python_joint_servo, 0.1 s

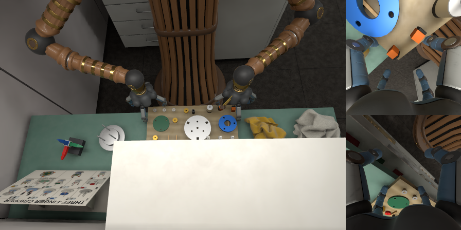R joints 66 63 -130 126 44 -79 -13, 403 -205 17, 0 0 -100, 5 100 0, 150, tips 0 -84 179, 85 0 179, 0 85 179, -86 -3 178. L joints -90 -45 54 126 35 -95 141, 406 246 19, 0 1 -100, 3 -100 -1, 134, tips 0 79 179, 84 -13 178, 0 -74 179, -74 0 179. Torso joints 499. Base. Camera 861 50 1125, -33 -10 -94, -1 99 -10
right.servo_j([1.153, 1.103, -2.266, 2.201, 0.771, -1.372, -0.219])
right.gripper.move(0.150)
right.move_thumb(0.000, -0.084, 0.179)
right.move_index(0.085, 0.000, 0.179)
right.move_middle(0.000, 0.085, 0.179)
right.move_ring(-0.086, -0.003, 0.178)
left.servo_j([-1.568, -0.788, 0.940, 2.202, 0.603, -1.653, 2.459])
left.gripper.move(0.134)
left.move_thumb(0.000, 0.079, 0.179)
left.move_index(0.084, -0.013, 0.178)
left.move_middle(0.000, -0.074, 0.179)
left.move_ring(-0.074, 0.000, 0.179)
torso.move(0.499)
base.move(0.000, 0.000, 0.000)

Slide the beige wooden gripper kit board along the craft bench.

right.servo_j([1.158, 1.118, -2.296, 2.228, 0.755, -1.364, -0.240])
right.move_thumb(0.000, -0.085, 0.179)
right.move_index(0.084, 0.000, 0.179)
right.move_ring(-0.080, 0.019, 0.177)
left.servo_j([-1.565, -0.795, 0.904, 2.229, 0.595, -1.647, 2.456])
left.gripper.move(0.129)
left.move_thumb(0.000, 0.077, 0.179)
left.move_index(0.073, 0.000, 0.179)
left.move_middle(0.000, -0.073, 0.179)
left.move_ring(-0.073, 0.000, 0.179)
